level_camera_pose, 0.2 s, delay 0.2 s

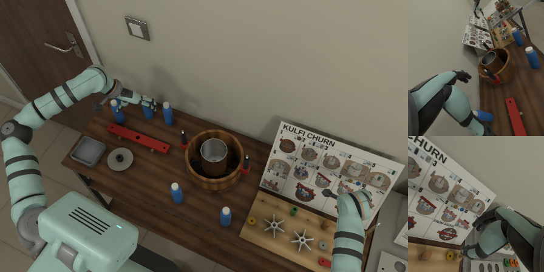R 428 1105 387, 0 100 0, 80 -1 60, 44, tips 12 11 105, 18 67 105, 4 68 106. L -277 1058 724, 0 100 0, -100 0 -5, 81, tips 13 26 94, 18 -105 94, 4 -105 95. Base. Camera 1352, -3 86 50, 100 4 0
R607776347500600500580499560044t500500500i500500500m500500500 L431765431500600500400500495081t500500500i500500500m500500500 B500500500

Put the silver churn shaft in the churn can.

R625776336500600500587499549044
